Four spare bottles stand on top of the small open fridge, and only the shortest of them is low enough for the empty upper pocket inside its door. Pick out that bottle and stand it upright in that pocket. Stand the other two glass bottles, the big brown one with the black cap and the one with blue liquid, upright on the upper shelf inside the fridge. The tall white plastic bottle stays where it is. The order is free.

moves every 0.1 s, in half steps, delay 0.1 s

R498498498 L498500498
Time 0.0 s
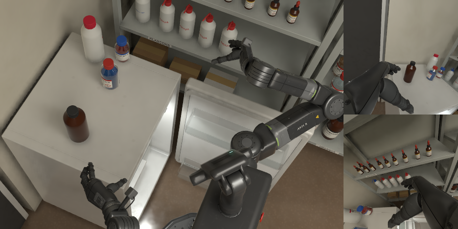C562 R562817477428559537557518580096t515488623i521606624m504606625r487607622l472604602e649825435 L469837372514562577593519468096t515512623i521394624m504394625r487393622l472396602e463871278

R498492498e505488492 L498492498
R500478498e512464481 L500478498e506486505
R502460496e516440477 L500458498e513472509
R502446496e516426481 L500448498e515462509
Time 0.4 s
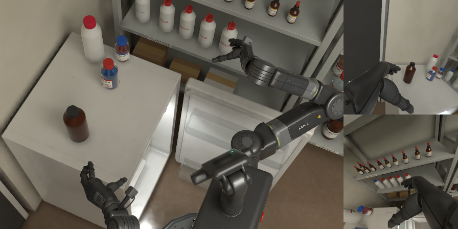C562 R562814477428558537557518580096t515488623i521606624m504606625r487607622l472604602e650822433 L469834372514562577593519468096t515512623i521394624m504394625r487393622l472396602e463869279

R498442498e513422485 L498444498e515456507
R496446498e509428489 L498448498e514458503
R494452498e509432491 L496454498e514462501
R494458500e507436491 L494462500e516468501
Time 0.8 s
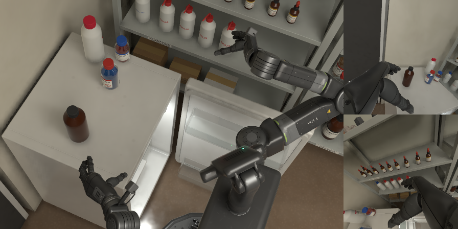C562 R563803477428558537557518580096t515488623i521606624m504606625r487607622l472604602e653806430 L470823371514562577593519468096t515512623i521394624m504394625r487393622l472396602e466861281

R492470501e509442489 L494472500e520476496
Re507462489 Le516492499
L496500498
R496498498
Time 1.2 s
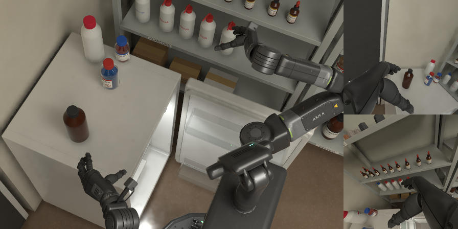C562 R562799477428559537557518580096t515488623i521606624m504606625r487607622l472604602e654794428 L469818371514562577593519468096t515512623i521394624m504394625r487393622l472396602e469856280

hold
hold
hold
R477486492502496500500t500503501i500499500m500499500r500499500l500499500
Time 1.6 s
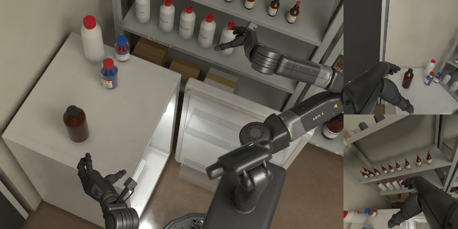C562 R562799477428559537557518580096t515488623i521606624m504606625r487607622l472604602e654794428 L469818372514562577593519468096t515512623i521394624m504394625r487393622l472396602e469856280

R455474486504490502500t500507502i500496501m500498500
R424468480504484504500t500503501i500498501
R406470476506478503500t500499500i500501500m500499500l500499501
R394478477506474503500
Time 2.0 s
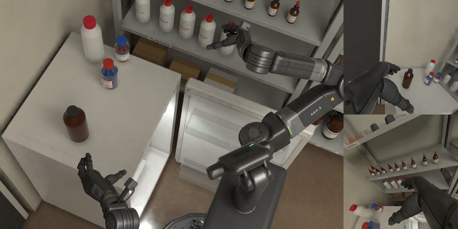C562 R552794474424557533550517585096t515492624i521603625m504605625r487606622l472603602e649791434 L469818371514562577593519468096t515512623i521394624m504394625r487393622l472396602e469856280

R392488479506470505500
R390502481507466507500l500501500
R390514483507464507500
R393526487507462507500
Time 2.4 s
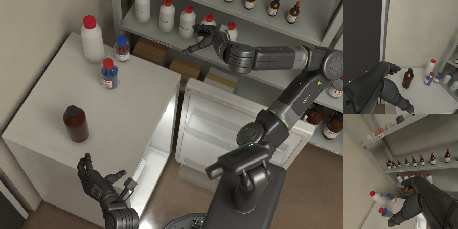C562 R530793469417553518530514594096t515490624i521605625m504605625r487606622l472602603e637787448 L469818371514562577593519468096t515512623i521394624m504394625r487393622l472396602e469856281

R397534488505462508500
R399542492505462508500
R401546494505462508500
R403554496505460508500
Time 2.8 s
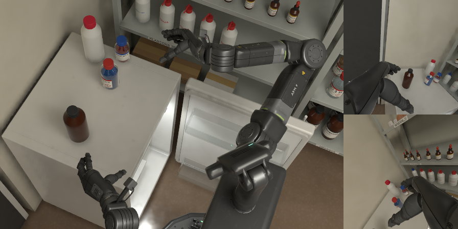C562 R509800467413548497503512599096t515490624i521605625m504605625r487606622l472602604e624794460 L469818372514562577593519468096t515512623i521394624m504394625r487393622l472396602e469856281

R407556498503462508500
R409562495503462508500
R411568493503464508500e426628528
R413572489503466508500e429614514
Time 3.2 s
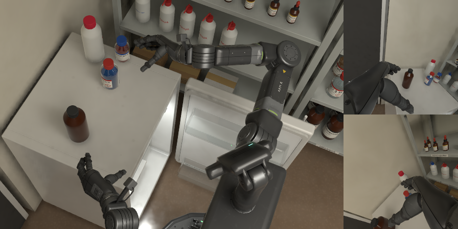C562 R490813466414544474476510597096t515490624i521605625m504605625r487606622l472602604e611812469 L469818372514562577593519468096t515512623i521394624m504394625r487393622l472396602e469856280

R416572485503468510500
R420576482503472510500
R426580480503476510500
R432584476503480508500
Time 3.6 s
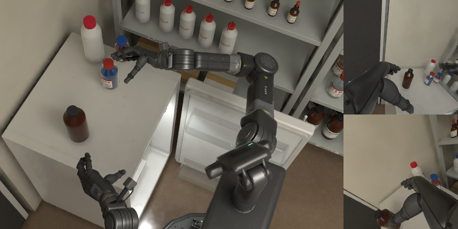C562 R473828463419540456455507589096t515490624i521605625m504605625r487606622l472602604e598834471 L469818372514562577593519468096t515512623i521394624m504394625r487393622l472396602e469856280

R437588471503482508500 L500498498
R443592467501486508500
R451592466501490508500
R461590463501494508500
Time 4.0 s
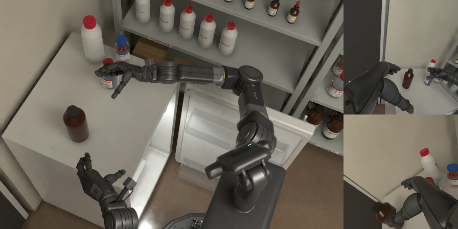C562 R461847457423536447445504583096t515490624i521605625m504605625r487606622l472602604e588848467 L469818372514562577593519468096t515512623i521394624m504394625r487393622l472396602e469856280

R467588461501496508500
R475576464500498506500
R484556471500500506500
R493532483
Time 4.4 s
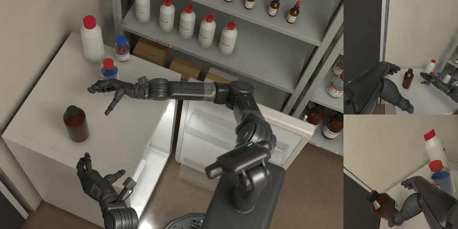C562 R454864450423532445442500581096t515490624i521605625m504605625r487606622l472602604e583862460 L469818372514562577593519468096t515512623i521394624m504394625r487393622l472396602e469856281

hold
hold
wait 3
R500494496
hold
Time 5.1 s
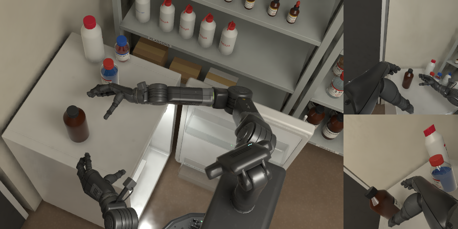C562 R454867449422531445442500582096t515490624i521605625m504605625r487606622l472602604e583866457 L469818372514562577593519468096t515512623i521394624m504394625r487393622l472396602e469856281

hold
hold
R483504487500498500500
R464510475500496500500
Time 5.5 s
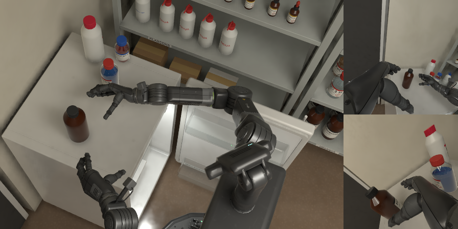C562 R454866449422531445442500582096t515490624i521605625m504605625r487606622l472602604e582866457 L469818372514562577593519468096t515512623i521394624m504394625r487393622l472396602e469856281

R445518460500494500500e444514483
R438522453e438520475
R440522455500498500500e439526467
R451518460t500502501i500497501m500497500r500497500l500499500e447526464
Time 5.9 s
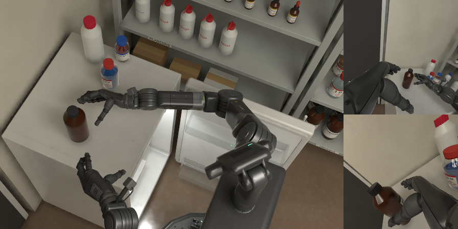C562 R444870442424531443440500580096t515490624i521605625m504605625r487606622l472602604e573868454 L469818372514562577593519468096t515512623i521394624m504394625r487393622l472396602e469856280

R463514469t500506501i500498500m500499500
R474508476t500511502i500496501m500498500
R487504487t500502501i500499500
Rt500498500
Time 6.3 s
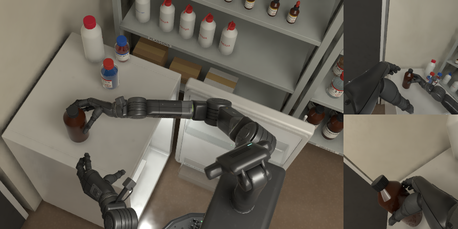C562 R435873435424531442439500580093t515494624i521602625m504603625r488603622l473598605e564873447 L468818372514562577593519468096t515512623i521394624m504394625r487393622l472396602e469856281

Rt500495499
Rt500499499i500497500m500497500r500498500l499496502
Rt500506500i500491500m500492500r500492500l500491504
R502498498t500512500i500488500m500488500r500488500l500488503
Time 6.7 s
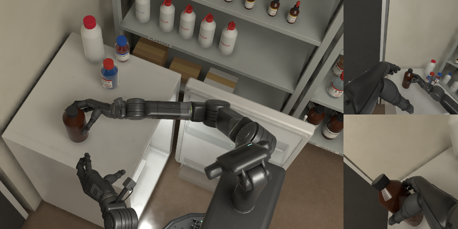C562 R434874435424531443440500580094t515493624i521601625m504602625r488602622l473597606e563873447 L468818372514562577593519468096t515512623i521394624m504394625r487393622l472396602e469856281

Rt500512500i500489500m500488500r500488500l500489502
Rt500511500i500499500m500488500r500488500l500495500
Rt500507501i500495501m500498500r500496500l500504500
Rt501527499i499485500m500494499
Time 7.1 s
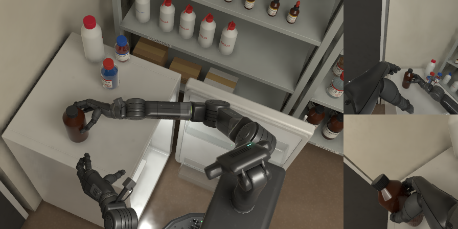C562 R434874435424531443440500580076t515501624i521592625m504592625r488590622l473584609e563873447 L468819372514562577593519468096t515512623i521394624m504394625r487393622l472396602e469856281

Rt502546493i499475499m500489499r500495500
Rt503551490i499473498m500487499r500494500
R502494498t503551489i500472497m500485498l500499500
R502490500l500498500
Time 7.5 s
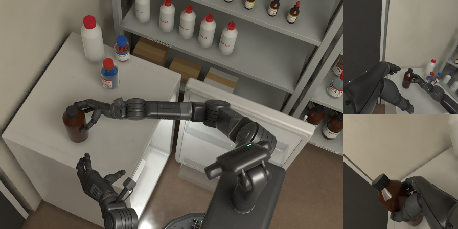C562 R434874435424531443439500580073t515503625i521591626m504592625r487590622l473589609e563873447 L469818372514562577593519468096t515512623i521394624m504394625r487393622l472396602e469856281

R502484500i500471497r501493500
R502474500t504550489
R502464498
R502460498
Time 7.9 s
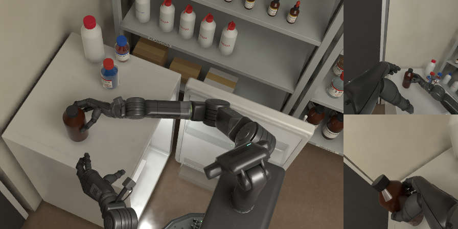C562 R434871435424531443440500580073t513503625i521590625m503592625r487590622l473587609e563872447 L468819372514562577593519468096t515512623i521394624m504394625r487393622l472396602e469856281

R502470498
hold
hold
Rt507550489
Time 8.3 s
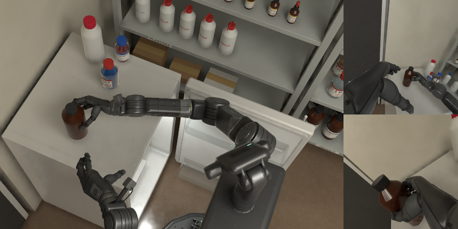C562 R434868435424531443440500580073t513503625i521590625m503591625r487590622l473587609e562871448 L468818372514562577593519468096t515512623i521394624m504394625r487393622l472396602e469856281

hold
R516492503
R541492509500498500500
R570492518500496500500
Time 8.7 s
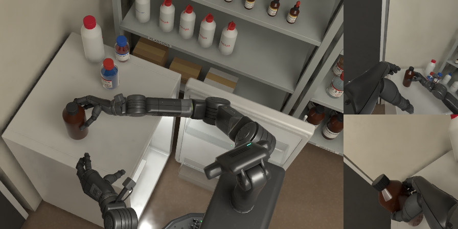C562 R436867435424531442439500580073t514503625i521591625m503591625r487590622l473587609e563871448 L468819372514562577593519468096t515512623i521394624m504394625r487393622l472396602e469856281

R596490522500494500500
R612490521500494500500e610458549
R618488514502494500500
R617490504502492500500
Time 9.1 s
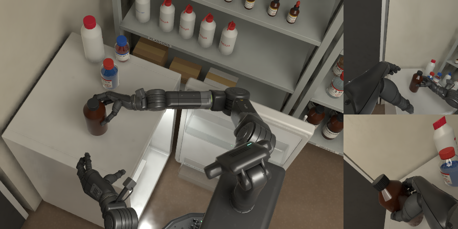C562 R456867440426532440437500578073t514503625i521591625m503591625r487590622l473587609e581867456 L469818372514562577593519468096t515512623i521394624m504394625r487393622l472396602e469856281

R618488496
R611488487500494500500
R603488480500494500500t507550489i499472497m501485499r500493500
R594488476500494500500e588436499
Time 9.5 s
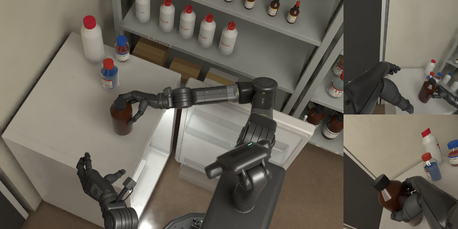C562 R479865439429532438434500575073t514503625i521591625m503591625r487590622l473587609e605856460 L469818372514562577593519468096t515512623i521394624m504394625r487393622l472396602e469856281

R588490471e583446489
R583490465500496500500e580464473
R589494461e588482453
R597502458e597486434
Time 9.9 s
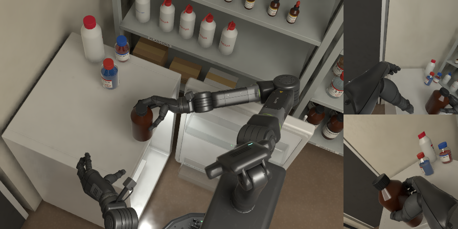C562 R497864433430533436432500574073t516503625i520591625m503591625r487590622l473587609e622846457 L469818372514562577593519468096t515512623i521394624m504394625r487393622l472396602e469856280

R601522456500502500500
R595544458500508500500
R580570467500512500500
R560592475500516500500
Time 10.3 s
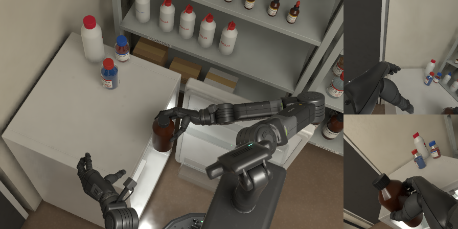C562 R517870425428533439435500576073t516503625i520591625m503591625r487589622l473587609e642845441 L469818372514562577593519468096t515512623i521394624m504394625r487393622l472396602e469856280

R541606485500520500500t504550488
R525614490500522500500
R511614493500522500500
R502612498500520500500
